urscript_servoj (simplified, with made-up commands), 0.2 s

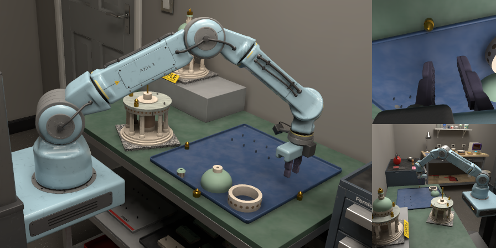R joints 27 56 -15 73 -2 63 27, 575 -364 85, -1 1 -100, -100 -2 1, 28. Torso joints 530. Camera -429 -1001 729, 61 67 -42, 75 -66 5
servoj([0.4786, 0.9701, -0.2594, 1.2735, -0.0311, 1.1072, 0.4637])
rq_move(155)
set_torso([0.530])

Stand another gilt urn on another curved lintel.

servoj([0.5243, 1.0616, -0.2553, 1.1324, -0.0351, 1.1572, 0.4417])
rq_move(148)
